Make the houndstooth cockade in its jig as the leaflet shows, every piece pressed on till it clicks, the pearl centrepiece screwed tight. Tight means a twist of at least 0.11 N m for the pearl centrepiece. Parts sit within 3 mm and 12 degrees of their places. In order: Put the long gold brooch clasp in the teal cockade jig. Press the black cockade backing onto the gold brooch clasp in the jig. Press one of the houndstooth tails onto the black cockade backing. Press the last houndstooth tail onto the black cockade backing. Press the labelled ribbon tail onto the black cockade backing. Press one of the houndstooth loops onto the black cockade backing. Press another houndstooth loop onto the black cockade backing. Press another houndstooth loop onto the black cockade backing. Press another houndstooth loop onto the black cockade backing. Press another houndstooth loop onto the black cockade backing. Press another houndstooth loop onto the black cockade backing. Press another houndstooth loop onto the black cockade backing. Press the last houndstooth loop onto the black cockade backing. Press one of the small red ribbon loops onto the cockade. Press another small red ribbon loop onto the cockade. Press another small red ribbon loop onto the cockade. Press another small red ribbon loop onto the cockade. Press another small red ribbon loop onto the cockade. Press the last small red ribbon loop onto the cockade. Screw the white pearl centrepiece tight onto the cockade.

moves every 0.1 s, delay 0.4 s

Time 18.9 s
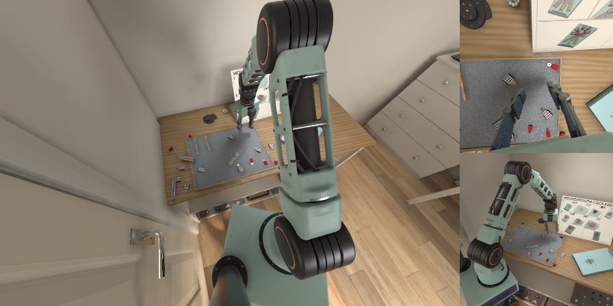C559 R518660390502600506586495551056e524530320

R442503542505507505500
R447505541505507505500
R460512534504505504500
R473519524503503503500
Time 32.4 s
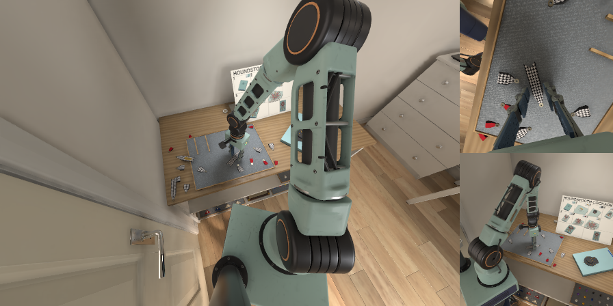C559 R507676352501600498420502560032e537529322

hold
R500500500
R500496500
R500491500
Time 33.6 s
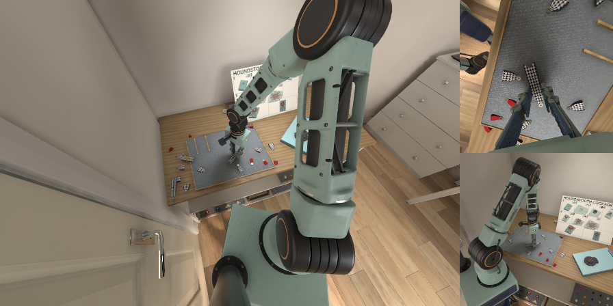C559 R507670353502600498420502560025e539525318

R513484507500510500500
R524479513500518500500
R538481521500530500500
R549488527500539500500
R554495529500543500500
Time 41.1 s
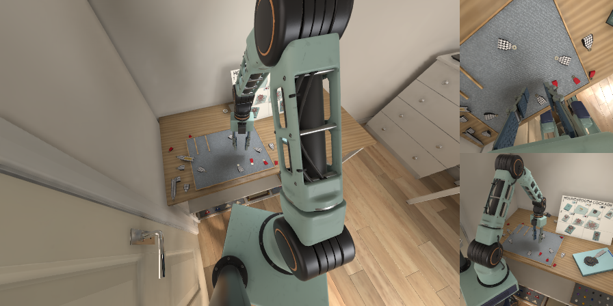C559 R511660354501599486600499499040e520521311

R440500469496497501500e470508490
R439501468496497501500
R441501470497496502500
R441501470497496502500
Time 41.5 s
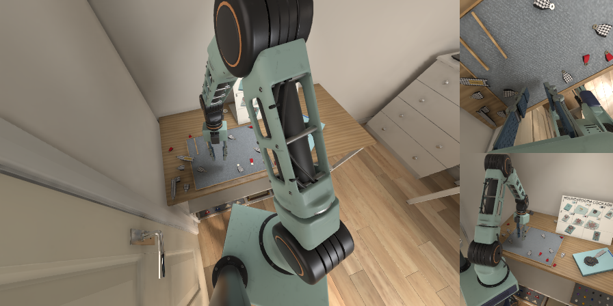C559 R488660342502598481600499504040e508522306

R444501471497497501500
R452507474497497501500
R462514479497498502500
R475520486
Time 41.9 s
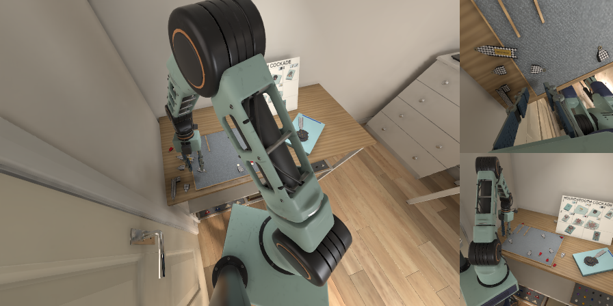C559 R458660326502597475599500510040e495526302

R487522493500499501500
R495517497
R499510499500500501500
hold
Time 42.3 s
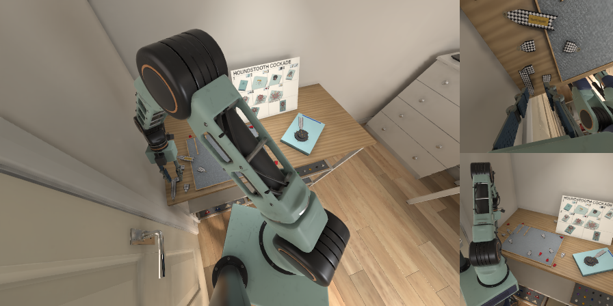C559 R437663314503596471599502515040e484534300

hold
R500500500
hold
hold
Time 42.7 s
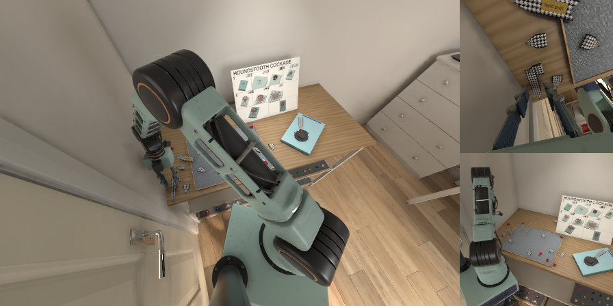C559 R433671312502596471599502516040e480539301

R499501501
R498504501
R498508500
R498512500
R498512500500501500500
R499510501
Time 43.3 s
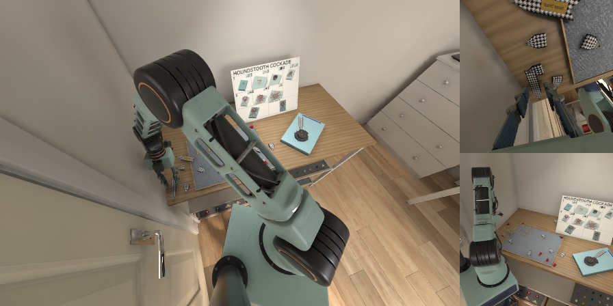C559 R433671312502596471599503515040e480539301

R500506500500500500500
hold
hold
R500500500500500500460
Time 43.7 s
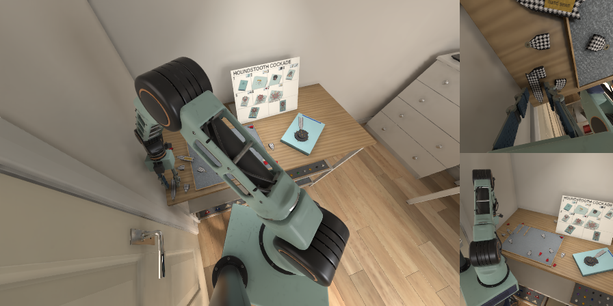C559 R432675312502596471599503515040e478543302

hold
hold
hold
hold
hold
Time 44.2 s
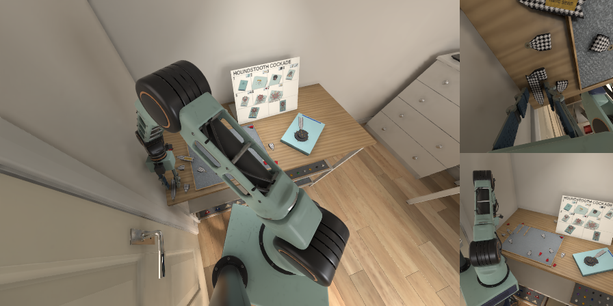C559 R432677313502596471599503515039e478544303

R500499500
R500495500
R500491500
R500487500
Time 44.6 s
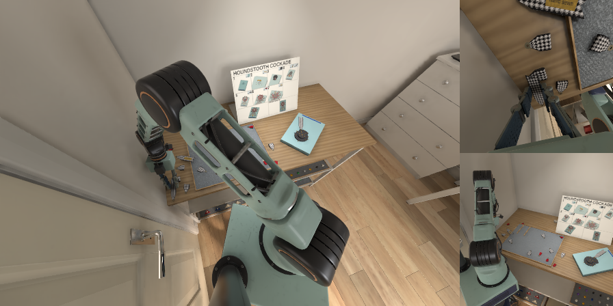C559 R432677313502596470599503515025e478544303

R500486500
R500491500
hold
R500500500
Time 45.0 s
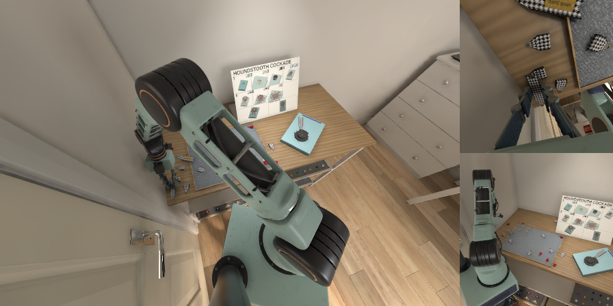C559 R432675313502596471599503515025e478542302

hold
hold
R501497501
R504492504
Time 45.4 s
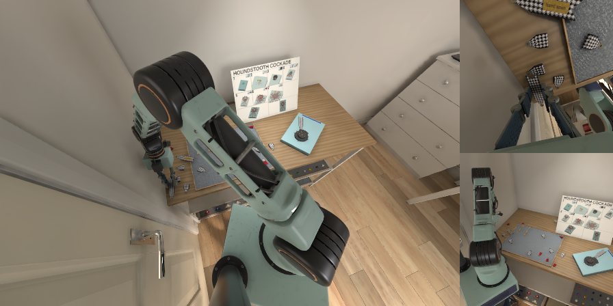C559 R432671312502596471599502515025e480540301

R514483510500501500500
R525477517499503500500
R537478526499504500500
R547483533498504500500
R554490536498505499500
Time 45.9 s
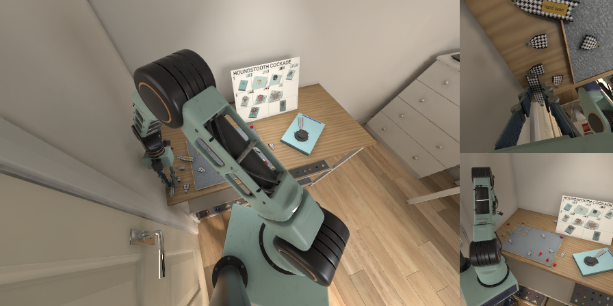C559 R433669313502596471599503515025e481539301

R555497537499505499500
R555501539499505499500
R553503539498505499500
R549508537499505500500
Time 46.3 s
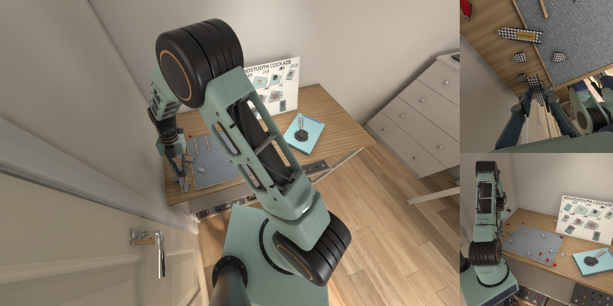C559 R448660324500595470599503509025e492530305

R545513532500504500500
R533520522500503499500
R521525514500502499500
R510525507
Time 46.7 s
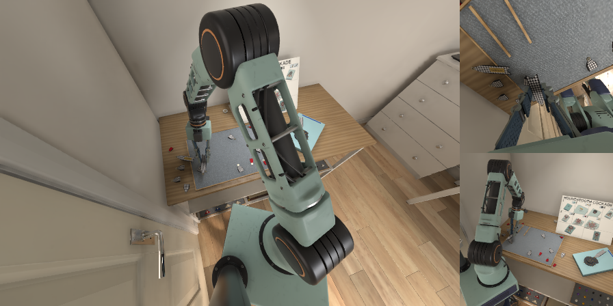C559 R472660341498594467600503501025e504530313

R504519502
R501513500
R500509500
R500505499
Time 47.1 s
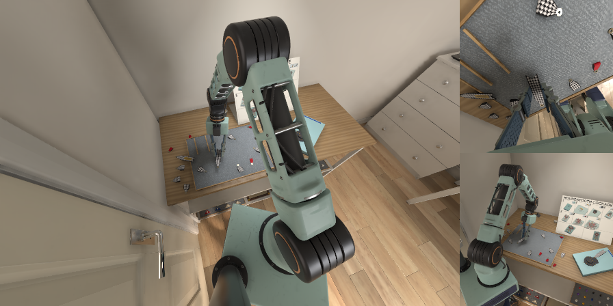C559 R487668351496594466600503496025e511537322

R499503499
hold
R500500500
hold
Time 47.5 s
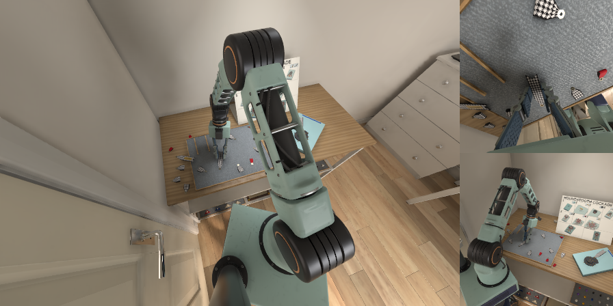C559 R489674352496594467600502496025e510541324

hold
R500500500500500500515
R500500500500500500513
hold
hold
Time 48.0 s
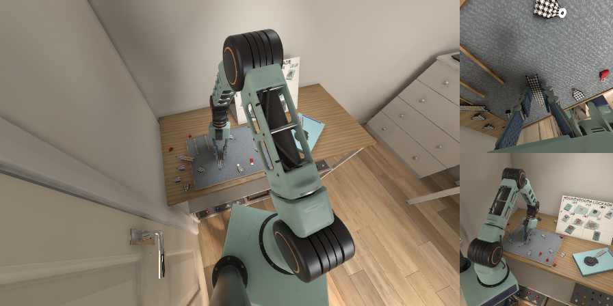C559 R488676352496594467600502496025e510541324

hold
hold
R500497500
R500492500
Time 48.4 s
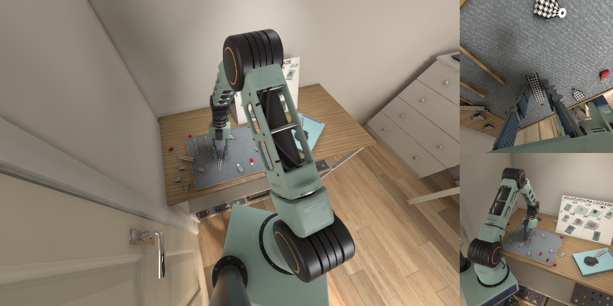C559 R488676352496594467600502496038e510541324

R500483500
R500476499501500500505
R500476497504500500500
R500480495507500500500
R500488493510500499497
R500496491513500499500
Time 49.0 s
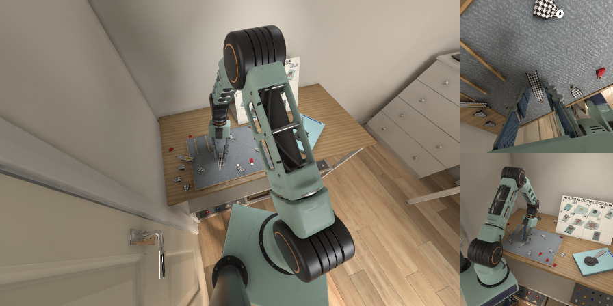C559 R488672352496594467600503496038e511538323

R499501490514500499500
R499502490514500499500
R499507492511500500500
R500513495507500500500
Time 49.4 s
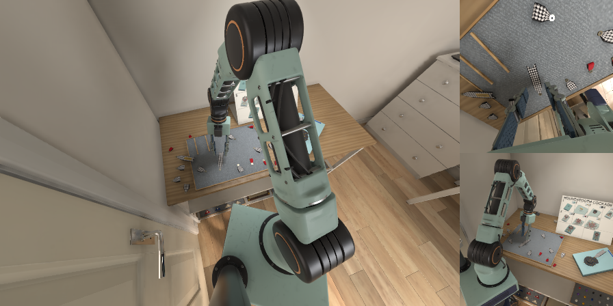C559 R488663350496597477600503496042e511528314

R500515497504500499500
R499513498
R500508499
R500503500
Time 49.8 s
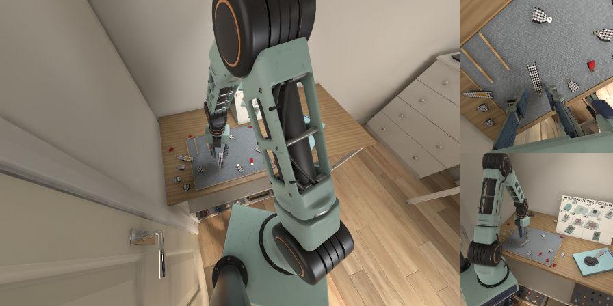C559 R488665346497600497600503497040e508521305

hold
hold
R500500500
hold
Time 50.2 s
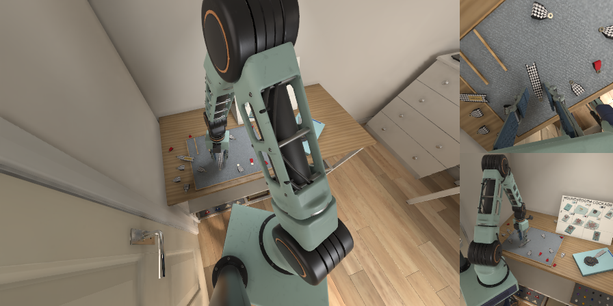C559 R488670345498600501600502497040e505523306

hold
R500502500
R500504500
R501508500
R501512500
R501513500
R500511500
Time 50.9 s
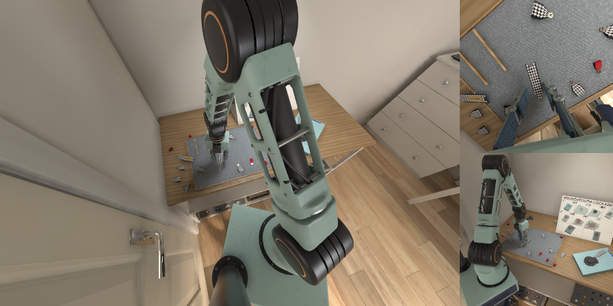C559 R488670345498600501600502497040e505523306

R500506499
hold
hold
hold
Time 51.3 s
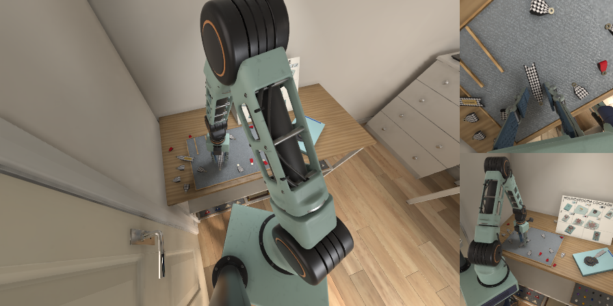C559 R488675345498600501600502497040e504526309

R500501500500499500490
R500501500500499500490
R500501500500500500460
hold
hold
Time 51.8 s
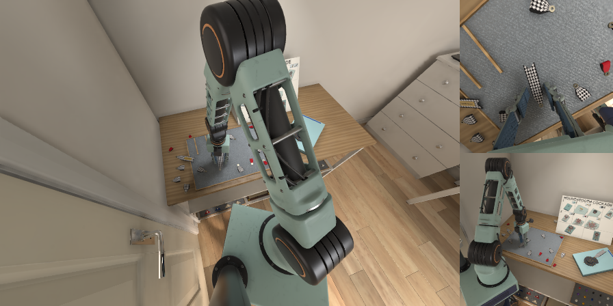C559 R488676345498600501600502497040e504527310

hold
R500499499
R500494500
R500488500
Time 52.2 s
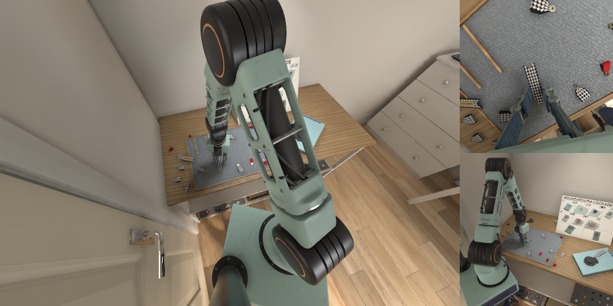C559 R488676345498600501600502497026e504527310

R501483500
R501486500
R500494500
R499499500
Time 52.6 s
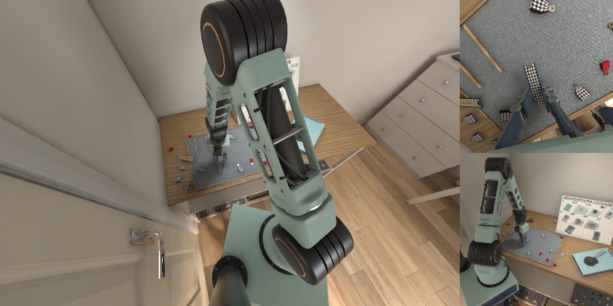C559 R488676345498600501600502497025e504526309

hold
hold
hold
R502497500
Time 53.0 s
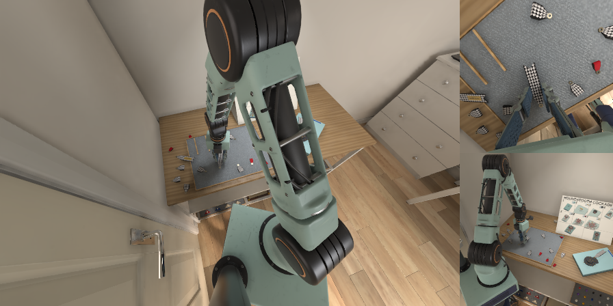C559 R489670345497600501600503497025e506523306

R505493501500501500500
R514485506500503500500
R525479511500505500500
R540482516500508500500
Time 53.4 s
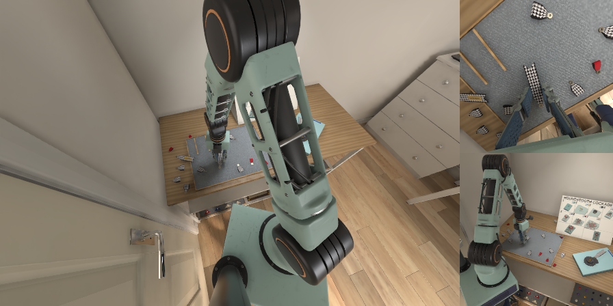C559 R488670345498600501600502497025e506523306

R552488520500511500500
R560493522500512500500
R564496523500513499500
R564498523500513499500
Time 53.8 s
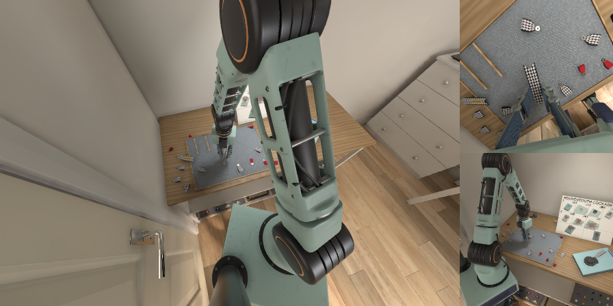C559 R497663348497600502600503491025e511519304

R562499523500513500500
R561500524501513499500
R561501525501513499500e522511515
R562501525501513499500e523513515
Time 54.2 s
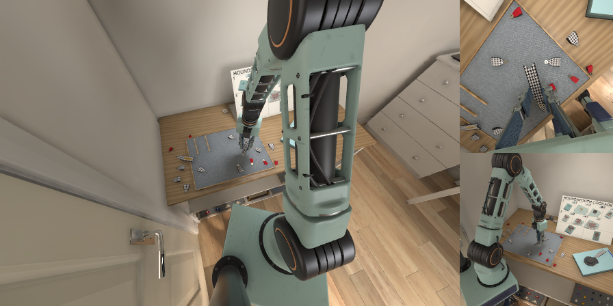C559 R524660358498600502596503472025e524517307

R564501524501513499500e526514515
R564500523501513500500e528516514
R564500524501513500500
R563500524501513499500
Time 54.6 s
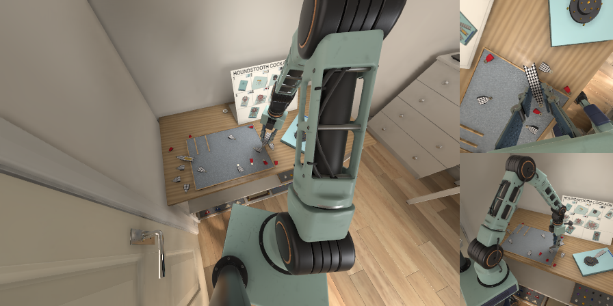C559 R551660368498600502589502454025e536521313

R564499524501513499500
R562500523501513500500
R563501523502513499500
R560504523502512499500
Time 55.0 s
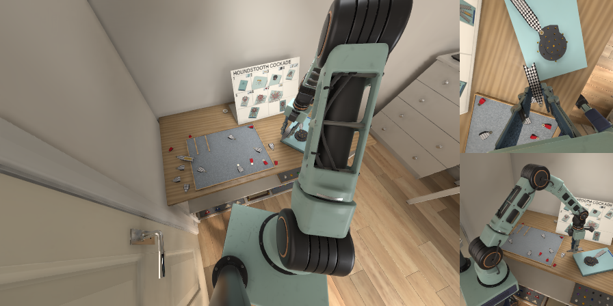C559 R579660379499600503578503437025e549528320

R551508521501511499500
R539514516501509499500
R526519511501505499500
R513518507501503499500
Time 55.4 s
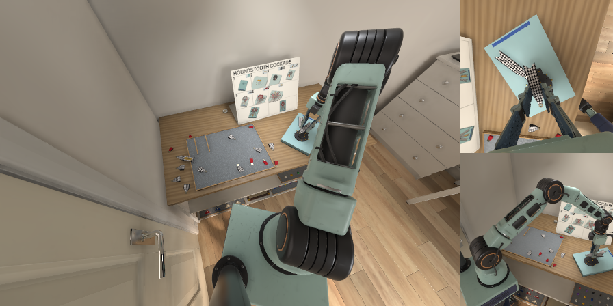C559 R607660389500600504564503423025e562541327

R504515504
R500509502501500500500
hold
hold
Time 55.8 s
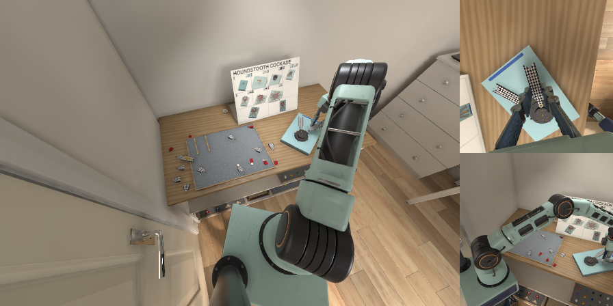C559 R622667395500600503555503416025e573557331

hold
R499500500
hold
hold
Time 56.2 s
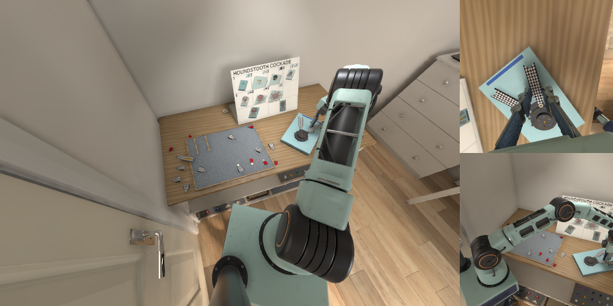C559 R623670396500600504554503416025e574561332

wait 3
R500502500
R499505500
R499507500
R500507500
R500505501
R500505500
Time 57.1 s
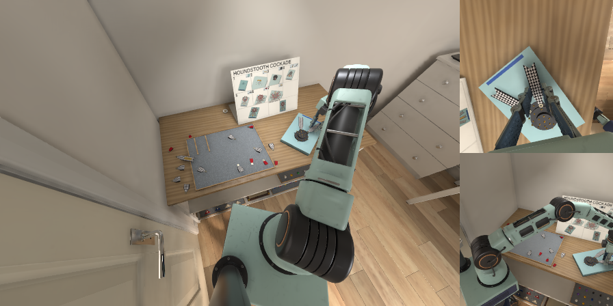C559 R623670396500600504554503416025e574561332

hold
R500504500
R500501500
R500498500
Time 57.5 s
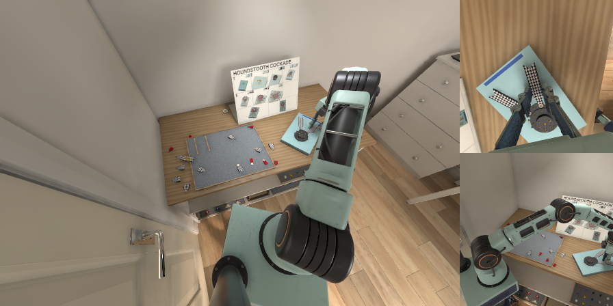C559 R622672396500600504554504416025e575563332

R500497500
hold
hold
hold
R500500500501500500500
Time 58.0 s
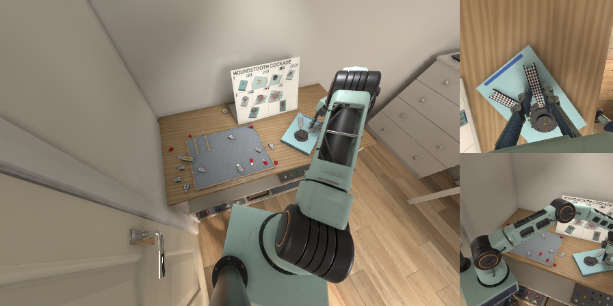C559 R622672396500600504554504416025e574562332

hold
R500501500501500500500
R499501500501500499514
R500501500501500499507
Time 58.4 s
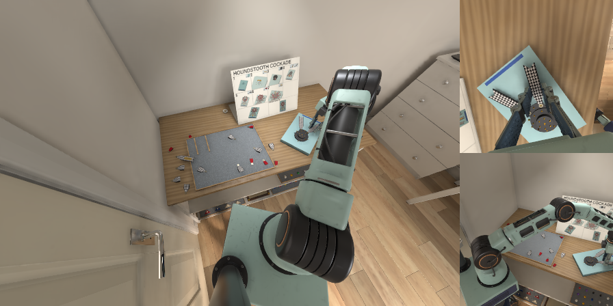C559 R622671396501600504554503416025e574562332

hold
R500500500500500500500
hold
hold
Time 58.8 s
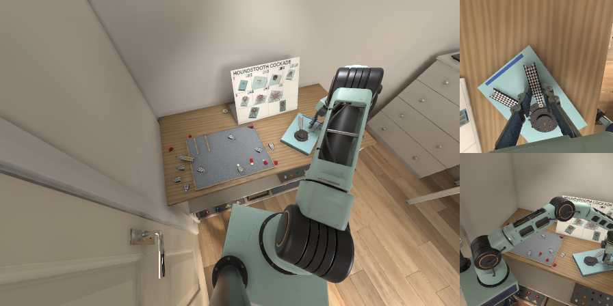C559 R622672396501600506554505416030e574560332

hold
R500497500
R500493500500500500505
R499484500
R495477499500501500507
R484477496500502500500
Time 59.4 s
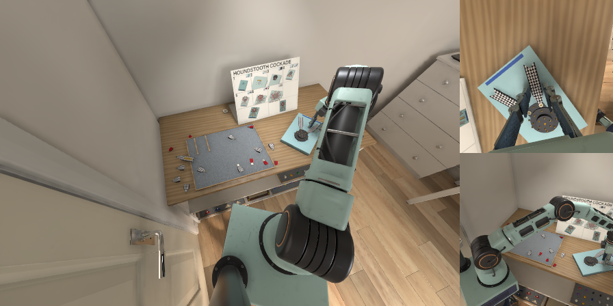C559 R622672396501600506554505416032e574560331

R470482492500504499500
R456489489500506498500
R444496486499508498500
R438499483499508498500
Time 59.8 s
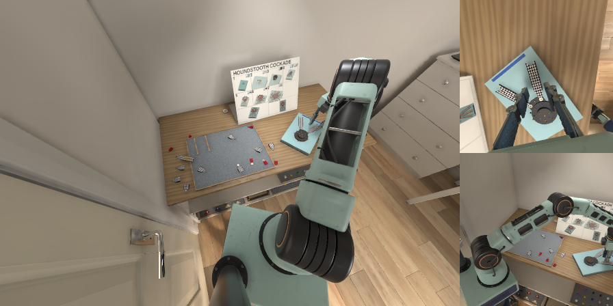C559 R621665396501600507554505416040e572555330

R435499481500509498500
R435499481500509498500
R436502482499508498500
R435503484499508499500
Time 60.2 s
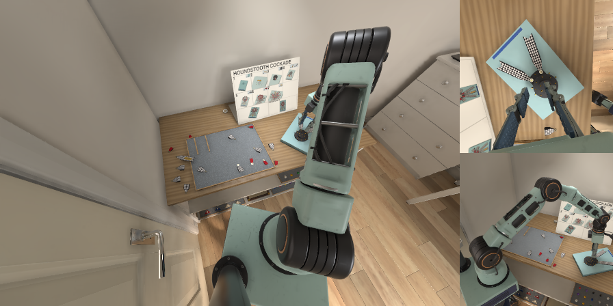C559 R599660390505600507545504411040e558541328

R436501485500509498500
R436500484500509498500
R436501483500509498500
R434501482500509498500
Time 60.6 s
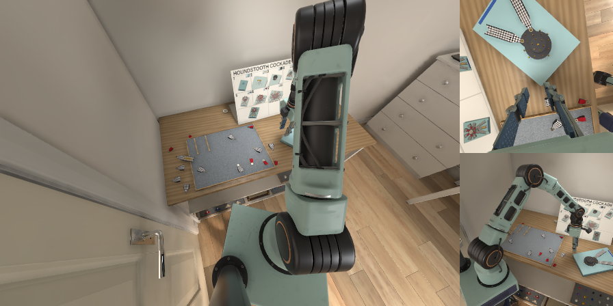C559 R571660381509599506533503406040e538531323

R433500480500509498500
R433499480501508498500e452501474
R433498482501508498500
R433500482501509498500
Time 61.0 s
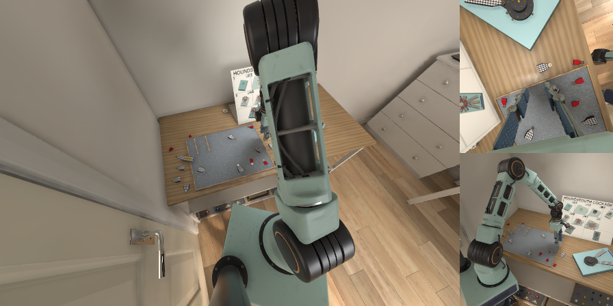C559 R542661374513599506520503402040e517527316

R435502483501509498500
R436501482501508498500
R437499482501508498500
R435499481501509498500
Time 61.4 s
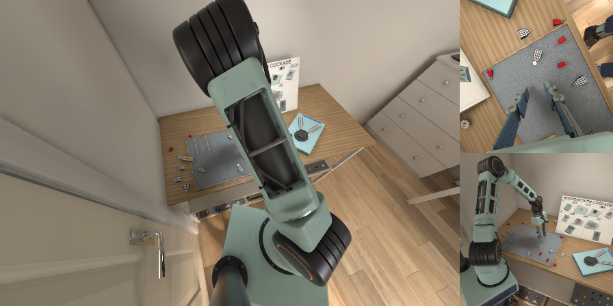C559 R512660366517598506507505400040e497527305

R434500481502509498500
R435501482502508499500
R437502483501508499500
R448507486501507498500
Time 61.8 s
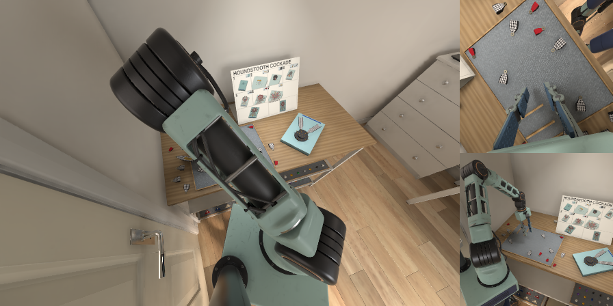C559 R484660357521598505494507400040e480532293

R460513489501505499500
R475518493501503500500
R488519497501502501500
R495514499500501501500
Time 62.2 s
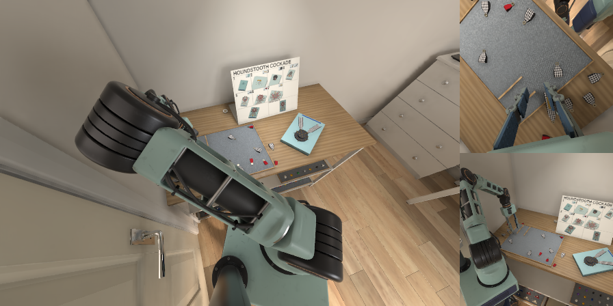C559 R456661349525597505482509402040e468541283

R499507501
hold
hold
R500500500
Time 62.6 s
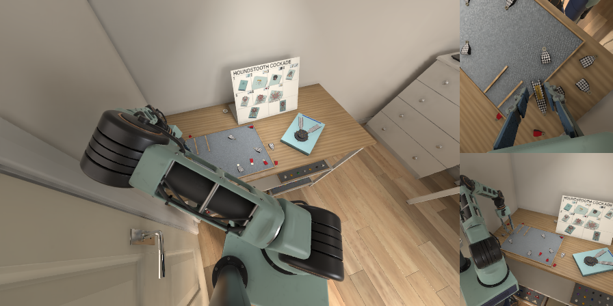C559 R446667347527596505477511403040e462550281

hold
hold
R501501500
R501503501501500501500
R501507501
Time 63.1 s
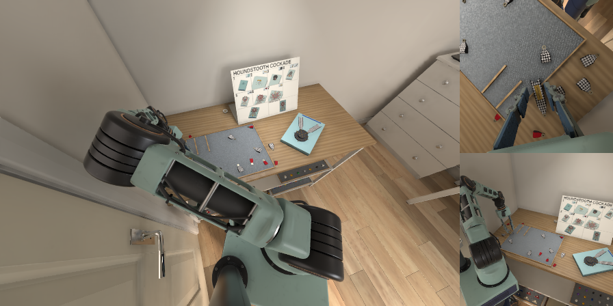C559 R446669347526596504477511403040e462551282

R501510500501500501500
R500511500
R500509500
R500505500
R500502500
